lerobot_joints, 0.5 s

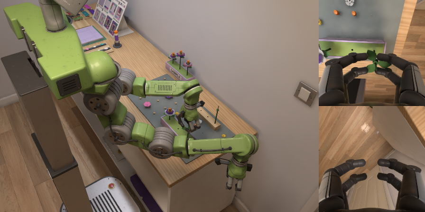R joints 44 15 43 49 129 136 41, 444 -554 124, 0 0 -100, 72 69 0, 24, tips 19 -20 130, 18 20 130, -18 20 131, -18 -20 131. L joints -46 33 35 30 138 121 -86, 479 -212 132, 0 0 -100, -1 -100 0, 17, tips 18 17 130, 18 -16 130, -18 -16 130, -18 15 130. Torso joints 781. Base. Camera -178 -898 1180, 42 59 -69, 82 -57 0
{"right_j1.pos": 44.3, "right_j2.pos": 14.7, "right_j3.pos": 42.8, "right_j4.pos": 49.3, "right_j5.pos": 129.0, "right_j6.pos": 135.8, "right_j7.pos": 41.1, "right_grip.pos": 19, "right_thumb_x.pos": 18.6, "right_thumb_y.pos": -19.9, "right_thumb_z.pos": 130.2, "right_index_x.pos": 18.4, "right_index_y.pos": 19.7, "right_index_z.pos": 130.1, "right_middle_x.pos": -18.4, "right_middle_y.pos": 19.7, "right_middle_z.pos": 130.7, "right_ring_x.pos": -18.4, "right_ring_y.pos": -19.5, "right_ring_z.pos": 130.7, "left_j1.pos": -45.7, "left_j2.pos": 33.2, "left_j3.pos": 35.2, "left_j4.pos": 29.6, "left_j5.pos": 138.5, "left_j6.pos": 121.2, "left_j7.pos": -86.2, "left_grip.pos": 13, "left_thumb_x.pos": 18.4, "left_thumb_y.pos": 17.0, "left_thumb_z.pos": 129.8, "left_index_x.pos": 18.4, "left_index_y.pos": -15.7, "left_index_z.pos": 129.6, "left_middle_x.pos": -18.4, "left_middle_y.pos": -15.6, "left_middle_z.pos": 130.2, "left_ring_x.pos": -18.4, "left_ring_y.pos": 14.9, "left_ring_z.pos": 129.9, "t1.pos": 781.2, "forward.pos": 0.0, "left.pos": 0.0, "turn_left.pos": 0.0}

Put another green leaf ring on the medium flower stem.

{"right_j1.pos": 44.3, "right_j2.pos": 14.7, "right_j3.pos": 42.8, "right_j4.pos": 49.3, "right_j5.pos": 129.0, "right_j6.pos": 135.8, "right_j7.pos": 41.1, "right_grip.pos": 19, "right_thumb_x.pos": 18.6, "right_thumb_y.pos": -19.8, "right_thumb_z.pos": 130.2, "right_index_x.pos": 18.4, "right_index_y.pos": 19.8, "right_index_z.pos": 130.0, "right_middle_x.pos": -18.4, "right_middle_y.pos": 19.9, "right_middle_z.pos": 130.8, "right_ring_x.pos": -18.4, "right_ring_y.pos": -19.8, "right_ring_z.pos": 130.8, "left_j1.pos": -45.7, "left_j2.pos": 33.2, "left_j3.pos": 35.2, "left_j4.pos": 29.6, "left_j5.pos": 138.5, "left_j6.pos": 121.2, "left_j7.pos": -86.2, "left_grip.pos": 21, "left_thumb_x.pos": 18.4, "left_thumb_y.pos": 21.4, "left_thumb_z.pos": 130.9, "left_index_x.pos": 18.4, "left_index_y.pos": -21.4, "left_index_z.pos": 130.8, "left_middle_x.pos": -18.4, "left_middle_y.pos": -21.3, "left_middle_z.pos": 130.8, "left_ring_x.pos": -18.4, "left_ring_y.pos": 21.3, "left_ring_z.pos": 130.4, "t1.pos": 781.2, "forward.pos": 0.2, "left.pos": 0.1, "turn_left.pos": 0.0}
